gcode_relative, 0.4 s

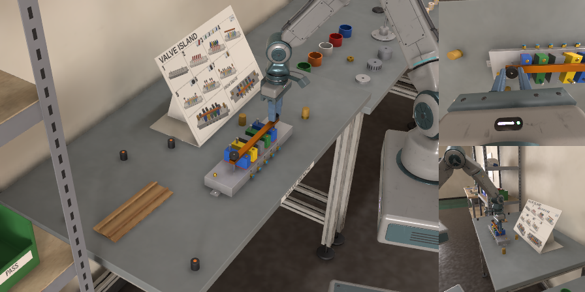R 486 -224 100, 0 0 -100, 29 96 0, 26. Base. Camera 297 1271 1148, 18 -77 -62, -97 -23 0

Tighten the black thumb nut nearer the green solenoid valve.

G91 G1 X0.0 Y-0.1 Z0.0 A0.0 B0.0 C-50.0 S0.0
